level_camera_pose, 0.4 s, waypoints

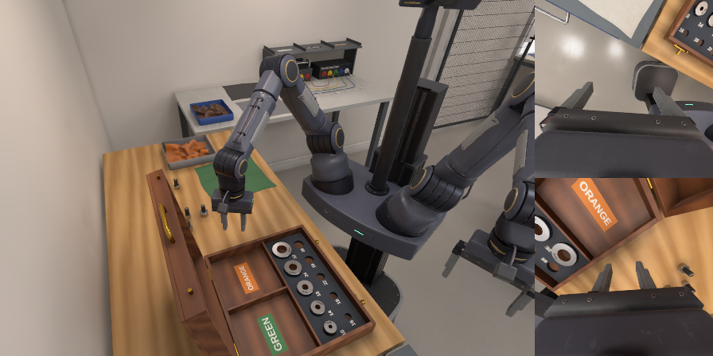R -84 668 654, 0 100 -1, -100 0 8, 42. L 439 548 369, 0 100 0, -70 0 71, 110. Base. Camera 772, 1 60 80, 100 -2 0
R479667414500600499400500508042 L610637342500600500430500571110 B500500500

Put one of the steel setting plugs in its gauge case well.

R452667442500600500401500514037
